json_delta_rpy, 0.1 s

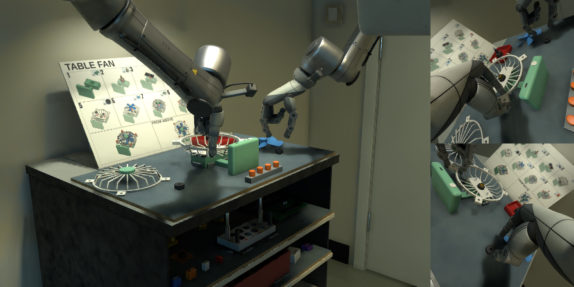R 567 -216 67, 0 0 -100, 85 53 0, 18, tips 15 26 134, 17 75 136, 7 47 80, -11 44 71. L 558 23 70, 9 -2 -100, -83 56 -8, 8, tips 16 -33 134, 18 -65 136, 7 -48 67, -11 -47 60. Camera -245 675 346, 75 -62 -25, -64 -77 -2

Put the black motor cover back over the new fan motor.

{"right": {"position": {"x": -2.0, "y": 0.1, "z": -12.0}}, "left": {"grip": 0.00, "thumb": {"thumb_x": -3.0, "thumb_y": 11.0, "thumb_z": 2.0}, "index": {"index_x": -1.0, "index_y": -10.0, "index_z": 3.0}}}
